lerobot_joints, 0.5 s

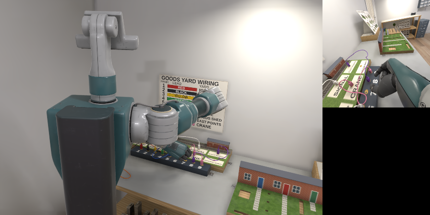R joints 93 37 -128 113 -122 109 42, 480 -274 99, 61 -39 -69, -55 -84 0, 13, tips 15 27 124, 15 66 126, 6 43 72, -10 41 66, -21 39 59. Torso joints 727. Camera -616 -199 675, 95 4 -30, 5 -100 2
{"j1.pos": 92.7, "j2.pos": 36.7, "j3.pos": -128.2, "j4.pos": 112.9, "j5.pos": -122.2, "j6.pos": 109.5, "j7.pos": 42.1, "grip.pos": 13, "thumb_x.pos": 15.1, "thumb_y.pos": 27.2, "thumb_z.pos": 124.1, "index_x.pos": 15.1, "index_y.pos": 66.5, "index_z.pos": 125.7, "middle_x.pos": 6.2, "middle_y.pos": 43.3, "middle_z.pos": 72.3, "ring_x.pos": -9.7, "ring_y.pos": 40.6, "ring_z.pos": 65.8, "little_x.pos": -21.2, "little_y.pos": 38.6, "little_z.pos": 59.3, "t1.pos": 727.5}

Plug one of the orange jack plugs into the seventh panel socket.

{"j1.pos": 95.1, "j2.pos": 26.5, "j3.pos": -127.4, "j4.pos": 121.1, "j5.pos": -128.7, "j6.pos": 110.0, "j7.pos": 36.6, "grip.pos": 13, "thumb_x.pos": 15.0, "thumb_y.pos": 27.3, "thumb_z.pos": 124.1, "index_x.pos": 14.8, "index_y.pos": 66.3, "index_z.pos": 125.6, "middle_x.pos": 6.1, "middle_y.pos": 43.3, "middle_z.pos": 73.6, "ring_x.pos": -9.7, "ring_y.pos": 40.1, "ring_z.pos": 65.9, "little_x.pos": -20.6, "little_y.pos": 38.8, "little_z.pos": 59.0, "t1.pos": 727.5}
